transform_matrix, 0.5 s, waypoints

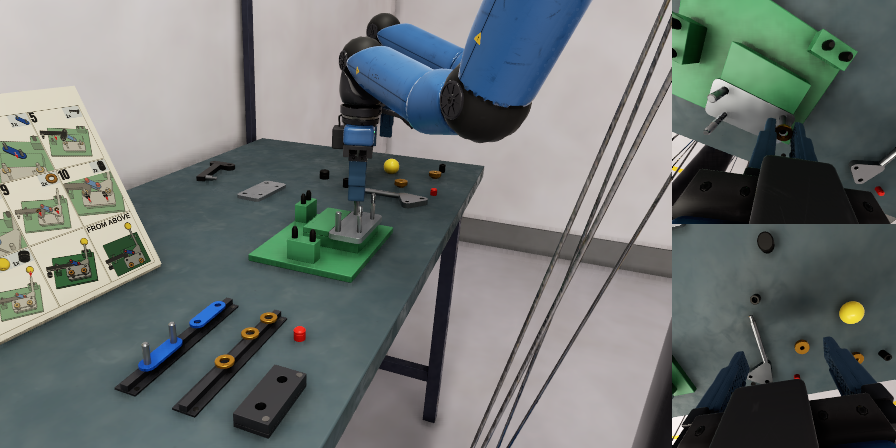R 508 -400 121, 0 0 -100, 0 -100 0, 94. L 435 -105 85, 0 1 -100, 34 -94 0, 21. Base. Camera 99 723 379, 38 -85 -37, -91 -42 3
right matrix: 1.000 0.000 -0.001 0.508 0.000 -1.000 0.000 -0.400 -0.001 0.000 -1.000 0.121; gripper: 0.094
left matrix: 0.940 0.342 0.003 0.435 0.342 -0.940 0.006 -0.105 0.005 -0.004 -1.000 0.085; gripper: 0.021
base: 0.000 0.000 0.000

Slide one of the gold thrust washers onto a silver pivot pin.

right matrix: 1.000 0.000 0.000 0.508 0.000 -1.000 0.000 -0.400 0.000 0.000 -1.000 0.121
left matrix: 0.939 0.343 0.004 0.433 0.343 -0.939 0.005 -0.103 0.006 -0.003 -1.000 0.082; gripper: 0.019
